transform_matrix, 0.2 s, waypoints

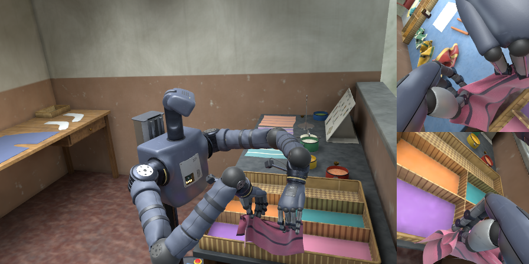R 462 -89 967, 9 3 -100, -7 100 2, 0, tips 13 41 123, 26 47 125, 4 52 127, -13 47 121, -28 49 109. L 594 -84 971, 9 0 -100, -8 100 0, 0, tips 19 -52 117, 20 -73 124, 4 -42 123, -12 -54 121, -27 -88 110. Base. Camera 943 -904 1630, -61 72 -34, 78 62 -8
right matrix: -0.993 -0.074 0.091 0.462 -0.072 0.997 0.027 -0.089 -0.093 0.021 -0.995 0.967; gripper: 0.000; thumb: 0.013 0.041 0.123; index: 0.026 0.047 0.125; middle: 0.004 0.052 0.127; ring: -0.013 0.047 0.121; little: -0.028 0.049 0.109
left matrix: -0.993 -0.076 0.091 0.594 -0.076 0.997 0.004 -0.084 -0.091 -0.003 -0.996 0.971; gripper: 0.000; thumb: 0.019 -0.052 0.117; index: 0.020 -0.073 0.124; middle: 0.004 -0.042 0.123; ring: -0.012 -0.054 0.121; little: -0.027 -0.088 0.110
base: 0.000 0.000 0.000

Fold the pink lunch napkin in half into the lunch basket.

right matrix: -0.985 -0.126 0.118 0.511 -0.123 0.992 0.039 -0.037 -0.122 0.024 -0.992 0.967; thumb: 0.018 0.060 0.115; index: 0.020 0.037 0.120; middle: 0.005 0.043 0.122; little: -0.028 0.050 0.109
left matrix: -0.985 -0.127 0.115 0.638 -0.126 0.992 0.012 -0.011 -0.116 -0.002 -0.993 0.971; thumb: 0.017 -0.053 0.117; middle: 0.004 -0.040 0.122; little: -0.027 -0.089 0.109
